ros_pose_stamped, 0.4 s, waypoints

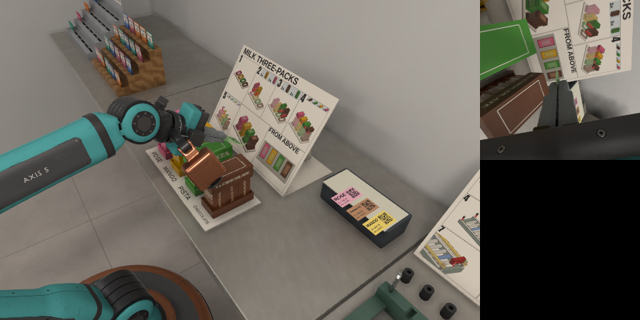R 400 32 207, 85 1 -52, 52 1 85, 0. Base. Camera 80 -555 694, 42 64 -64, 84 -54 0
pose: {position: {x: 0.4002, y: 0.0319, z: 0.2068}, orientation: {x: 0.611, y: 0.623, z: 0.347, w: 0.344}}
gripper: {position: 0.0004}
base: {forward: 0.0000, left: 0.0000, turn_left: 0.000}

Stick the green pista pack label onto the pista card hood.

pose: {position: {x: 0.3751, y: 0.0746, z: 0.1936}, orientation: {x: 0.602, y: 0.611, z: 0.367, w: 0.360}}
gripper: {position: 0.0037}
base: {forward: 0.0001, left: -0.0001, turn_left: 0.000}
